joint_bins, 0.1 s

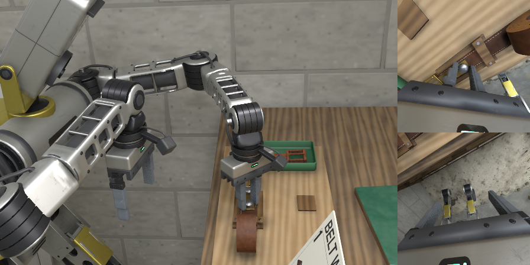R joints 112 39 -81 117 -64 102 -98, 330 -117 162, 0 0 -100, 0 -100 0, 110. L joints 98 21 -94 79 -83 90 -160, 503 75 40, 0 0 -100, -62 -79 0, 26. Torso joints 255. Camera 740 -880 764, -30 82 -48, 95 31 -6

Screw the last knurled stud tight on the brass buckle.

128 128 128 128 128 128 128 255 131 128 130 127 130 132 128 61 128
